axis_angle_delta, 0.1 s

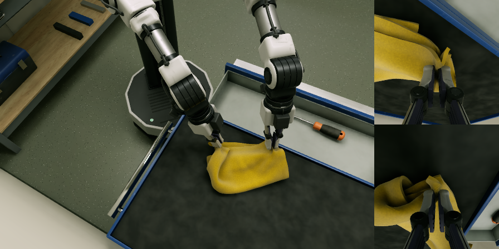R 755 30 1004, 24 29 -93, -76 64 0, 3. L 820 163 1038, 34 -7 -94, 20 98 -1, 5. Camera 1087 -117 1766, -47 9 -88, 28 96 -5

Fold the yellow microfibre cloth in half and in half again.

right position: 0.1 0.1 0.0; rotation: 0.25 0.41 0.88 0.1; gripper: 0.0
left position: 0.0 0.0 0.0; gripper: 0.4
